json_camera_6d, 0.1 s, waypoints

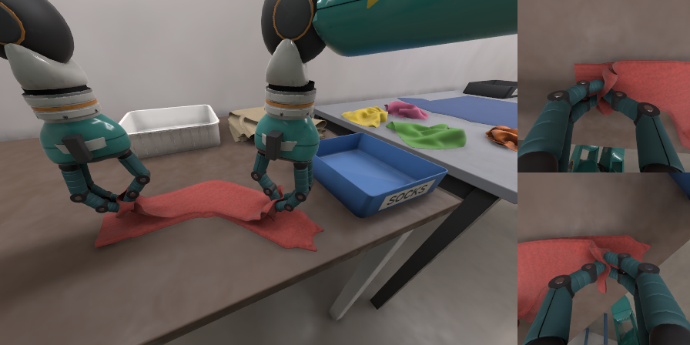R 35 45 302, -1 82 57, 87 29 -40, 0, tips 0 -6 143, 12 8 145, -12 8 145. L -235 49 302, -1 82 57, 90 -24 35, 0, tips 0 6 142, 12 -8 145, -12 -8 144. Base. Head 8 35. Camera 258, 0 -82 -57
{"right": {"position": [0.035, 0.045, 0.302], "rotation": [0.497, -0.491, 0.715, 0.868, 0.294, -0.401], "gripper": 0.000, "thumb": [0.000, -0.006, 0.143], "index": [0.012, 0.008, 0.145], "middle": [-0.012, 0.008, 0.145]}, "left": {"position": [-0.235, 0.049, 0.302], "rotation": [-0.427, -0.516, 0.742, 0.904, -0.239, 0.354], "gripper": 0.000, "thumb": [0.000, 0.006, 0.142], "index": [0.012, -0.008, 0.145], "middle": [-0.012, -0.008, 0.144]}, "base": [0.000, 0.000, 0.000], "head": [0.139, 0.611]}

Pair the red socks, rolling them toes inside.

{"right": {"position": [0.035, 0.055, 0.305], "rotation": [0.497, -0.490, 0.716, 0.868, 0.295, -0.401], "gripper": 0.000, "thumb": [0.000, 0.010, 0.134], "index": [0.012, -0.005, 0.139], "middle": [-0.012, -0.005, 0.139]}, "left": {"position": [-0.234, 0.059, 0.303], "rotation": [-0.428, -0.516, 0.742, 0.904, -0.240, 0.355], "gripper": 0.001, "thumb": [0.000, -0.009, 0.134], "index": [0.012, 0.005, 0.138], "middle": [-0.012, 0.005, 0.138]}, "base": [0.000, 0.000, -0.001], "head": [0.134, 0.600]}
